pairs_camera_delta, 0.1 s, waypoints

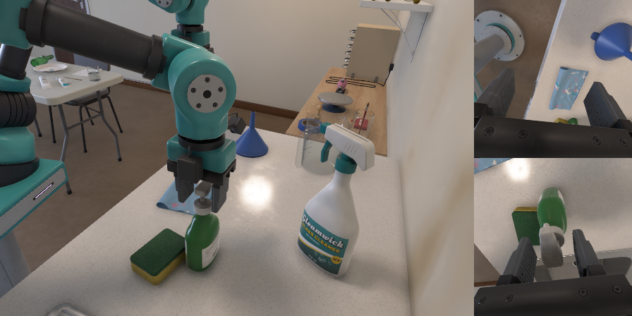R -58 63 508, -5 86 51, 93 23 -29, 50. L -131 -255 872, -5 86 50, 97 17 -19, 94. Camera 1373, 5 -86 -51

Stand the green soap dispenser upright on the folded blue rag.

R: position x=-1 y=+17 z=+11 rotation rx=+0.0 ry=+0.1 rz=-0.1 grip=-6 | L: position x=+0 y=+0 z=+0 rotation rx=+0.3 ry=-0.1 rz=-0.2
